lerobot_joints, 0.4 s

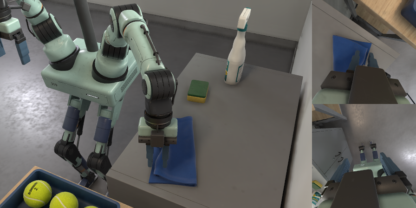R joints -46 19 0 81 -20 89 46, 296 23 1095, 0 0 -100, 0 -100 0, 94. L joints 23 27 -23 58 5 68 -23, 377 563 950, 16 7 -99, 37 -93 0, 28. Torso joints 280. Camera 872 791 1581, -71 -33 -63, -43 91 0
{"right_j1.pos": -45.6, "right_j2.pos": 18.6, "right_j3.pos": 0.0, "right_j4.pos": 81.0, "right_j5.pos": -20.0, "right_j6.pos": 88.9, "right_j7.pos": 45.9, "right_grip.pos": 100, "left_j1.pos": 23.4, "left_j2.pos": 26.6, "left_j3.pos": -22.6, "left_j4.pos": 58.2, "left_j5.pos": 4.9, "left_j6.pos": 68.0, "left_j7.pos": -22.9, "left_grip.pos": 30, "t1.pos": 280.0}

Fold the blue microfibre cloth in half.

{"right_j1.pos": -45.6, "right_j2.pos": 18.6, "right_j3.pos": 0.0, "right_j4.pos": 81.1, "right_j5.pos": -20.0, "right_j6.pos": 88.9, "right_j7.pos": 45.9, "right_grip.pos": 100, "left_j1.pos": 26.3, "left_j2.pos": 29.0, "left_j3.pos": -20.9, "left_j4.pos": 58.0, "left_j5.pos": 8.5, "left_j6.pos": 66.9, "left_j7.pos": -25.3, "left_grip.pos": 30, "t1.pos": 280.0}
